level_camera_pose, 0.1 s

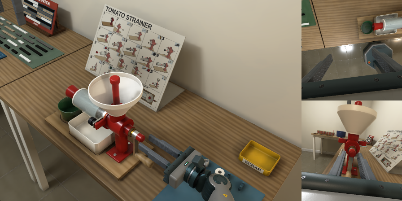R 3 732 648, -75 0 66, 66 0 75, 38. L -466 446 959, 0 100 0, 76 0 -65, 128. Base. Camera 888, 1 65 76, 100 -2 0
R501683412425500566566500575038 L384611490500600500576500435128 B500500500

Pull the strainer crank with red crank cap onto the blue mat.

R495683418424500565565500576038
